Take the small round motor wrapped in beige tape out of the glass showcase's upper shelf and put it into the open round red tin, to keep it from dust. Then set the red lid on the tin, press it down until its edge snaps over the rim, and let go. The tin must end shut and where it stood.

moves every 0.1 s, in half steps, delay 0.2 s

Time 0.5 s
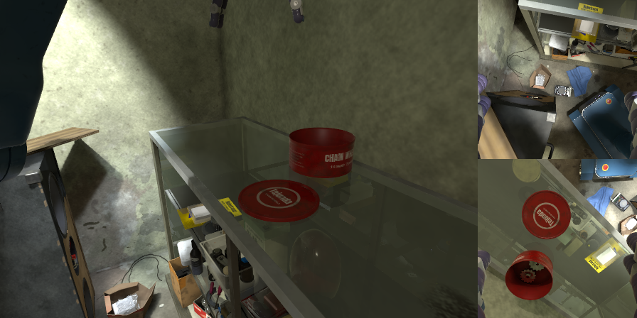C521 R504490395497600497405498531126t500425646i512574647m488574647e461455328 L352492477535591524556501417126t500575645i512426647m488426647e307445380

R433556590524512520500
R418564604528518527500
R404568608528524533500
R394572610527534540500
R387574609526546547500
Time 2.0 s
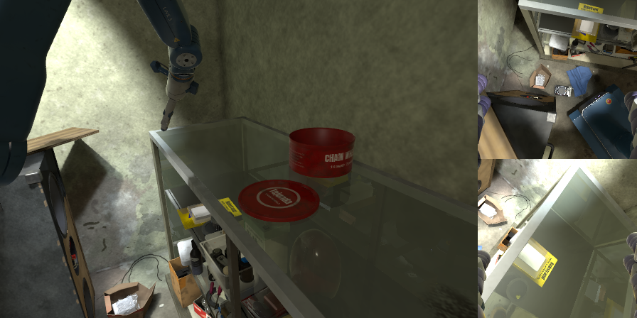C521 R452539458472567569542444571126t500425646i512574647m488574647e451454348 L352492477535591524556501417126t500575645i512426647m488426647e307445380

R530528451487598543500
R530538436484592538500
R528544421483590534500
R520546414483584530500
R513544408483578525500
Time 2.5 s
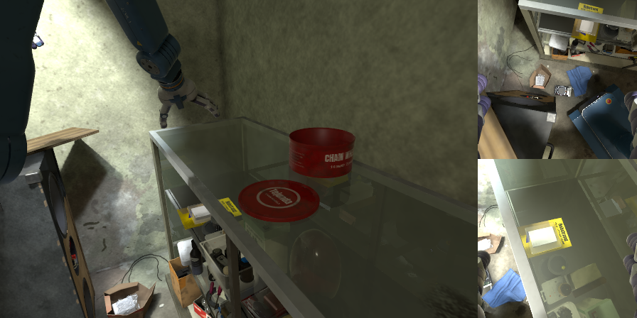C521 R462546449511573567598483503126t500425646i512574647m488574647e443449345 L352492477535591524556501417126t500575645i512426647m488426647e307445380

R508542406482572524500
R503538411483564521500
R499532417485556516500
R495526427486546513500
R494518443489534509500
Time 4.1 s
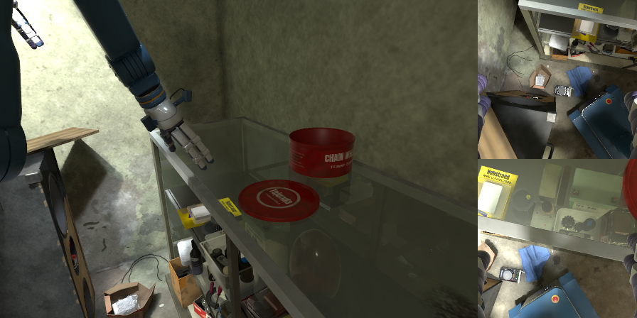C521 R463560416531591528567500426126t500425645i512574647m488574647e431446342 L352492477535591524556501417126t500575645i512426647m488426647e307445380

R502498495
hold
R499504489498502501500t500504500i500498500m500498500
R494520477495502498500t500511504i500492503m500492503
R485540458491502495500t500505500i500495500m500495500
R480558441489504494500t500503499
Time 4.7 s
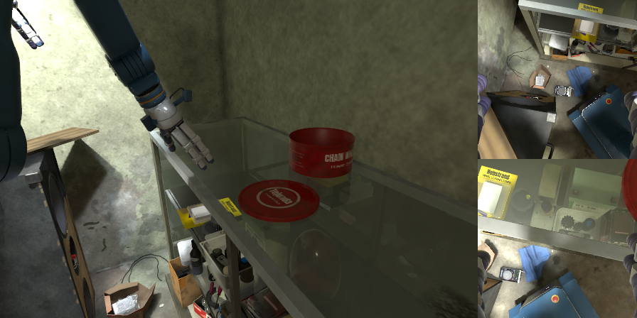C521 R463560415531591528567500425126t500426646i512573647m488573647e431445342 L352492477535591524556501417126t500575645i512426647m488426647e307445380

R478572429484504494500t500506498i500492499m500492499
R481586425482502495500t500505501i500496501m500497501
R486592436483498497500t500499499i500500499m500500499
R492592458489494496500t500507499i500498499m500496499
R494584477495492494500t500506500i500499500m500499500
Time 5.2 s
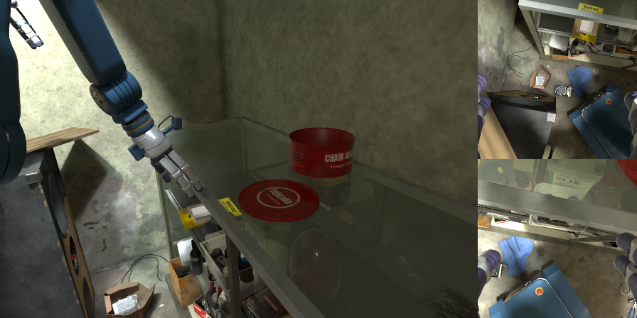C521 R459575401536592516564488424110t500436646i512563648m488563648e421448355 L352492477535591524556501417126t500575645i512426647m488426647e307445380

R492578488501488493500t500499499i500500499m500500499
R488572499509486491500t500506500i500490500m500490500 L497498495
R484566509516484492500t500506501i500493501m500493501
R484564518521484493500t500499500i500499500m500499500
R481568540525486493500t500507499i500491499m500492499
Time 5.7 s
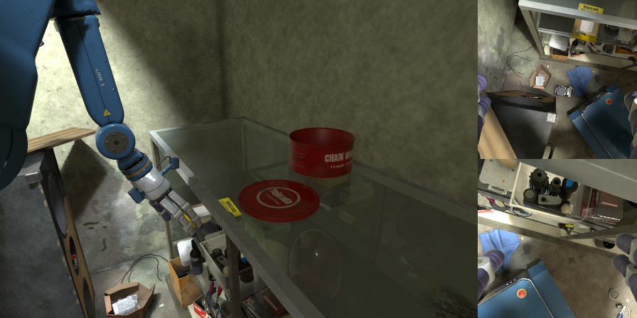C521 R458595396540590515569481430104t500439646i512561647m488561647e422462377 L352492477535591524556501417126t500575645i512426647m488426647e307445380

R480570562530488493500i500491499m500491499
R482568581529494491500t500509499i500490499m500490499
R488560589526502490500t500507500i500493500m500488500
R496552597523510492500t500506500i500495500m500495500
R504544595518514492500t500506500i500495500m500495500
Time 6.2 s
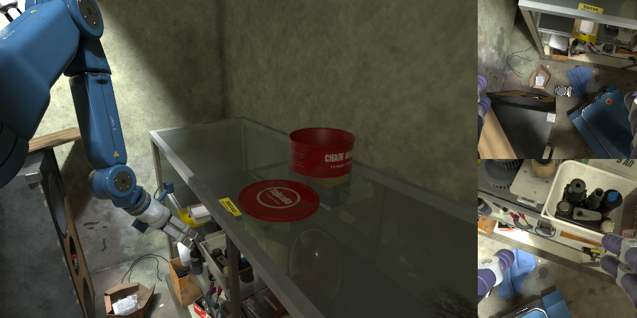C521 R454613410543582538575491435081t500450645i512549646m488549646e416486396 L352492477535591524556501417126t500575645i512426647m488426647e307445380

R508538593516518492500t500506500i500495500m500496500
R508534593518520492500t500497500i500499500m500499500
R513524586519526489500t500508499i500489499m500489499
R522518578519532485500t500503500i500498500m500498500
R531508554518536483500t500513499i500492500m500492500
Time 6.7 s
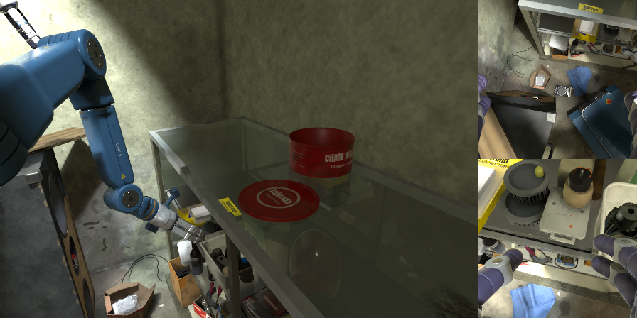C521 R455626434554572544566497425067t500457645i512542646m488541647e412503402 L352492477535591524556501417126t500575645i512426647m488426647e307445380

R537504532516540482500t500499501i500502501m500503501
R535500508511542482500m500503500
R530502493505542482500
R522504486502536486500t500498500i500502500
R516504486500530491500
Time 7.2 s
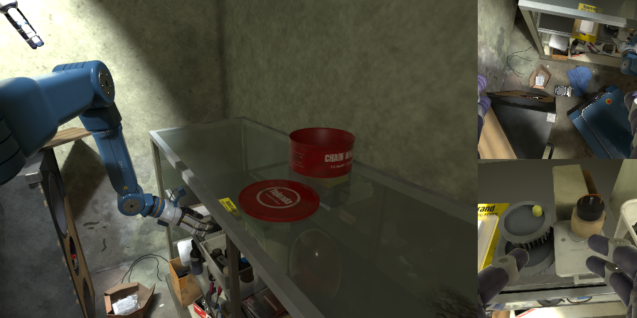C521 R464629447576556533539501408058t500462646i512537647m488537647e414516404 L352492477535591524556501417126t500575645i512426647m488426647e307445380

R508502490500518496500
hold
hold
hold
hold
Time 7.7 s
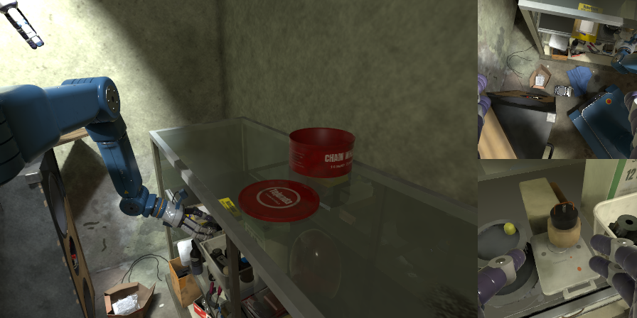C521 R468630445585550515518499402062t500460646i512539647m488539646e415523405 L352492477535591524556501417126t500575645i512426647m488426647e307445380

hold
R497496497
hold
hold
hold
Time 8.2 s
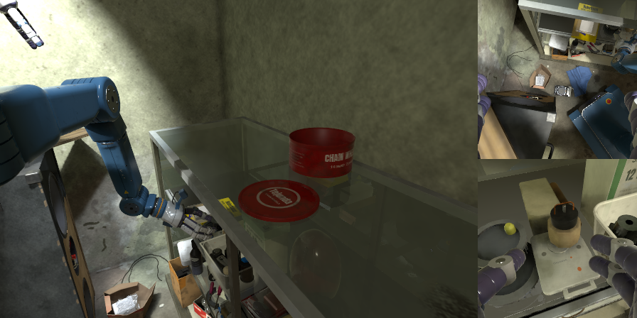C521 R468630445585550515518499402062t500460646i512539647m488539646e415523405 L352492477535591524556501417126t500575645i512426647m488426647e307445380

R513502499501506502500t500501500i500499500m500499500
R526508499502514504500
R539510498500518504500t500505499i500497499m500497500
R543510498500516504500t500501500i500499500m500499500
R540510497499510503500i500499500
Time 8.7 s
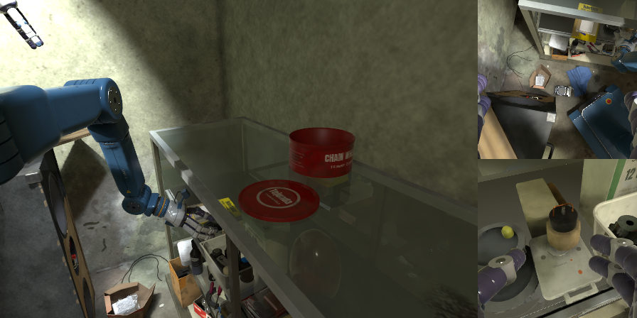C521 R470630445585551512514500401061t500460646i512539647m488538646e417524405 L352492477535591524556501417126t500575645i512426647m488426647e307445380

R536508497501506502500
R531506497
R530508493
R521508493t500505500i500496500m500495500
hold
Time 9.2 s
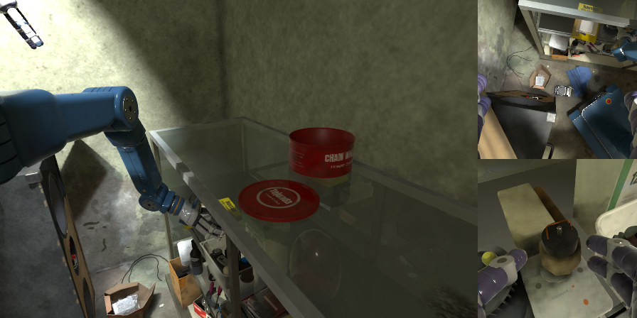C521 R480633446585553503504500400057t500462646i512534646m488537646e425528404 L352492477535591524556501417126t500575645i512426647m488426647e307445380

Rt500505500i500496500m500495500
Rt500505500i500496501m500495500
Rt500505500i500502501m500495500
Rt500506500m500495500
Rt500506500m500495500
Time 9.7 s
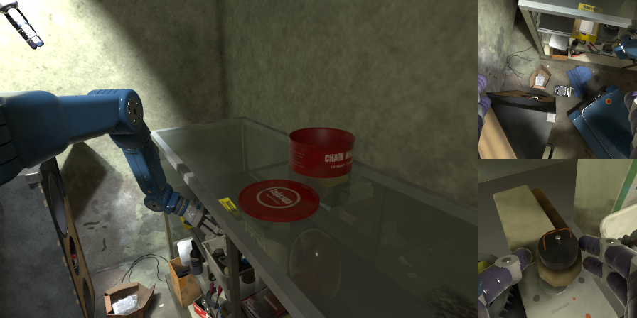C521 R482634446585553503504499400045t500467646i512527646m488532647e427530404 L352492477535591524556501417126t500575645i512426647m488426647e307445380

Rt500505498i500496499m500496499
Rt500514495i500489497m500489497
Rt500522492i500482495m500482495
Rt500521493i500484496m500483496
Rt500522492i500484495m500483495
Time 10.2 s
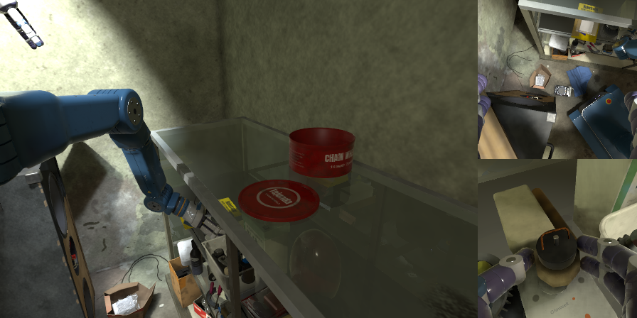C521 R483634446585553504504500400039t500471645i512525646m488529647e427529404 L352492477535591524556501417126t500575645i512426647m488426647e307445380

Rt500523492i500484495m500482495
hold
hold
R478488495499496498500
R458478495501492497500
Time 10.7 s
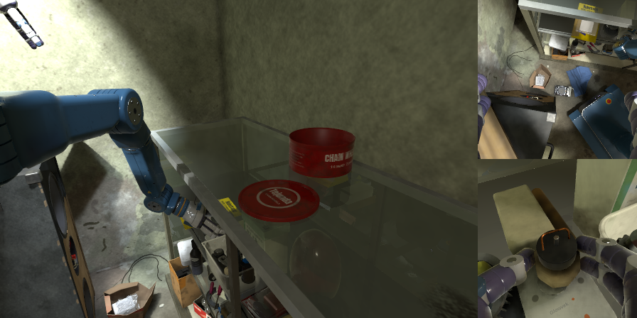C521 R483634446585553504505500400037t500472645i512524646m488528646e427529404 L352492477535591524556501417126t500575645i512426647m488426647e307445380

R438472495501484497500t500519493i500487496m500483495
R428474496501478497500t500514496i500491498m500487497
R433478498500472500500t500517495i500489497m500485496
R446482503502468504500t500519493i500487496m500483495
R465486505500466509500t500522492i500485495m500481494
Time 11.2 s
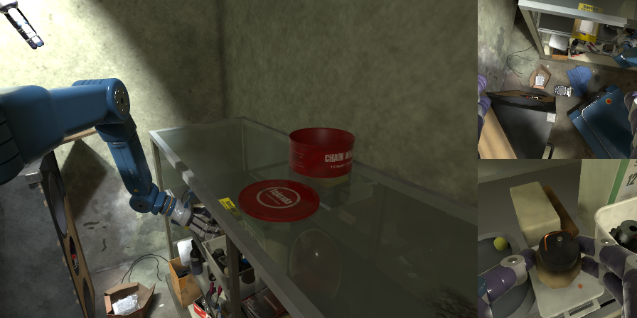C521 R472630445585552512515500401036t500473645i512523646m488528646e418523405 L352492477535591524556501417126t500575645i512426647m488426647e307445380

R472488506499464512500
R472490497495464513500
R468492488491464515500
R465494476489466518500
R463498467487468519500
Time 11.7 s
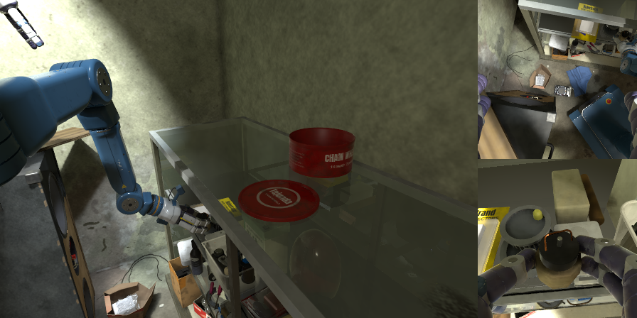C521 R463627447575557534541501409035t500473645i512523646m488528646e412514404 L352492477535591524556501417126t500575645i512426647m488426647e307445380

R460500461487468519500
R460498457489468520500
R462484447492468521500
R464466435493470523500
R472436434491476524500
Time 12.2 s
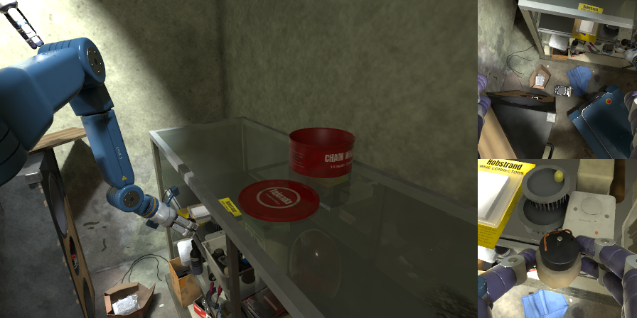C521 R452627440550572548568502427035t500473645i512523646m488528646e411504402 L352492477535591524556501417126t500575645i512426647m488426647e307445380

R483412435490480522500
R492396444491486519500
R498394453492490517500
R502388462494492516500
R505384467497494512500
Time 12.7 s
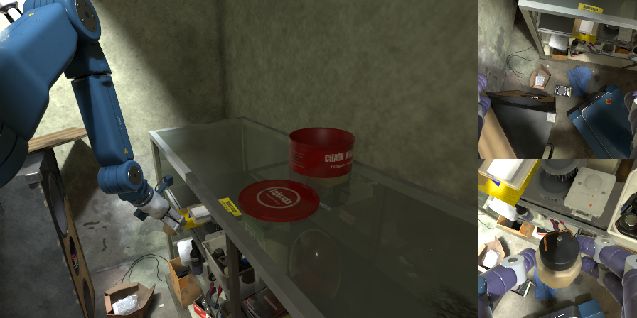C521 R445611425525583549580511441035t500473645i512523646m488528646e416482393 L352492477535591524556501417126t500575645i512426647m488426647e307445380

R506382475501498511500
R509384485503500507500
R521388502510504502500
R535394519516510497500
R558410535522516490500
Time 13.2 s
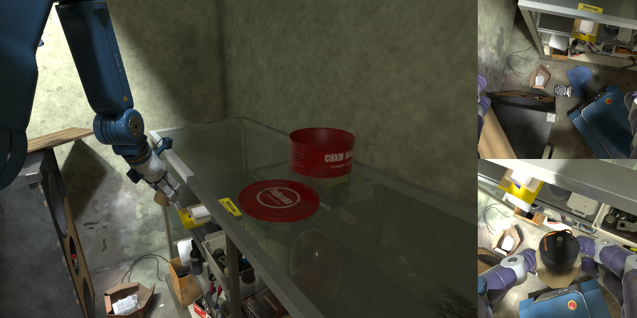C521 R446586417514586548581518445035t500473645i512523646m488528646e430454364 L352492477535591524556501417126t500575645i512426647m488426647e307445380

R576428542521520484500
R590444542516524482500
R599450538511524482500
R604456534508522483500
R607460528504522485500
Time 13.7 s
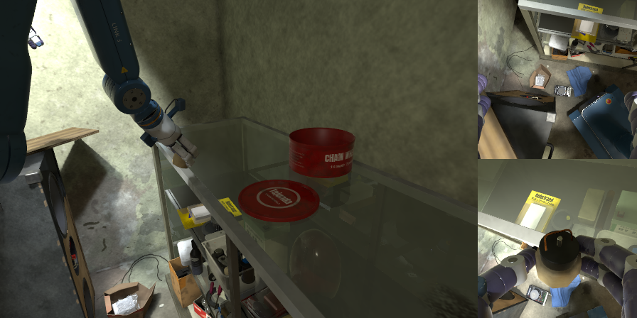C521 R461562426528576559575521438035t500473645i512523646m488528646e442449344 L352492477535591524556501417126t500575645i512426647m488426647e307445380

R610462524502522486500
R610462524500522487500
R611464522499520487500
R611468517497520488500
R614470514498520490500
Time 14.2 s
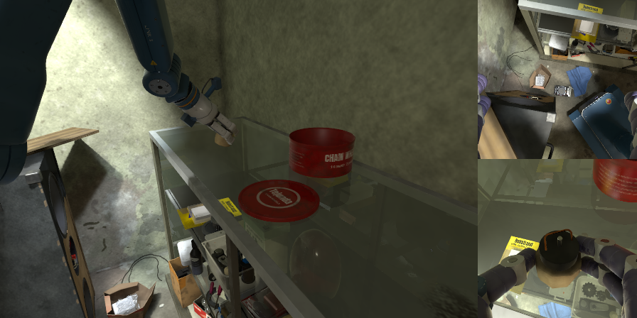C521 R488552435546570555566515426035t500473645i512523646m488528646e457455340 L352492476535591524556501417126t500575645i512426647m488426647e307445380

R615472511496518491500
R615474507496516491500
R614478505496516491500
R616484504494518492500
R615492502494518492500
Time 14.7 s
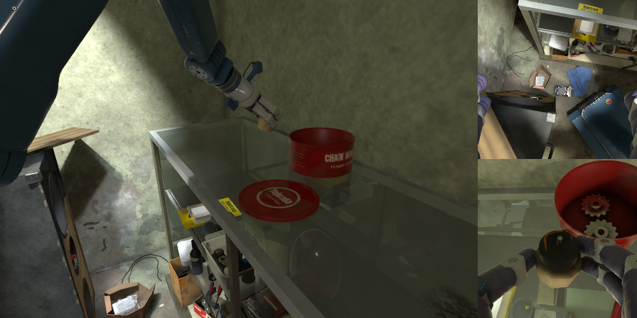C521 R516545441558567546556508417035t500473645i512523646m488528646e467462342 L352492477535591524556501417126t500575645i512426647m488426647e307445380

R612500499495516494500
R604506496495514494500
R583506493497510493500
R556506492497508495500
R529502491
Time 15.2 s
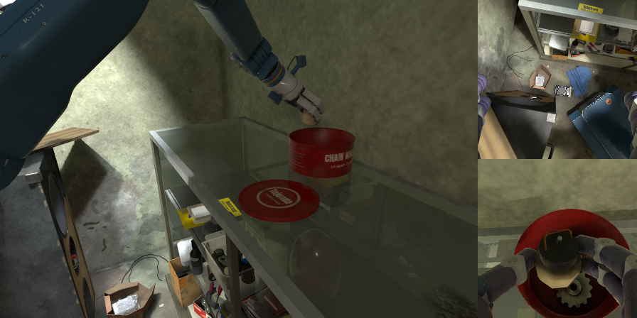C521 R545544443567566534545502411035t500473645i512523646m488528646e472471351 L352492477535591524556501417126t500575645i512426647m488426647e307445380

R508500490t500521493
hold
hold
hold
hold
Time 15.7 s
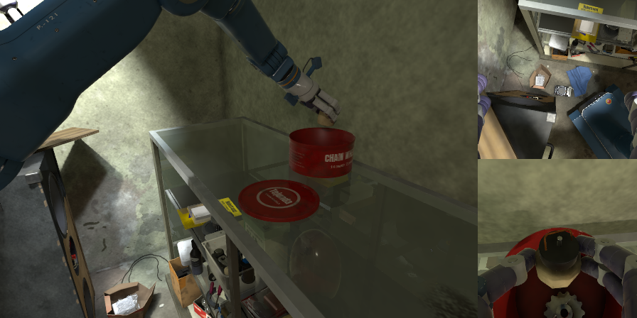C521 R553545443569565532542500409035t500473645i512523646m488528646e474475355 L352492477535591524556501417126t500575645i512426647m488426647e307445380

R503520497501492497500
R510542502503484497500
R515564504503480497500
R514576502503480497500
R508580498501486497500
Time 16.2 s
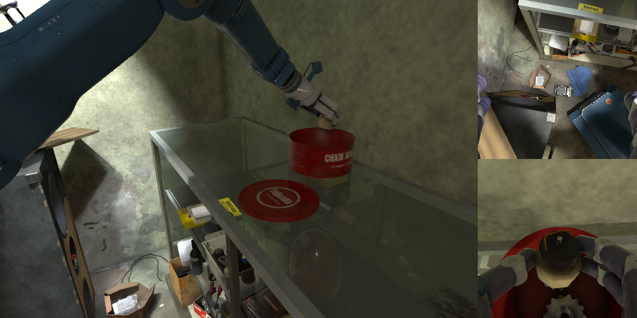C521 R554549445568564536547500412035t500473645i512523646m488528646e476477355 L352492477535591524556501417126t500575645i512426647m488426647e307445380

R502574495
R496556491
R493542490t500516495i500489497m500485496
R494522487t500505499i500496499m500495499
Rt500499500i500501500m500501500
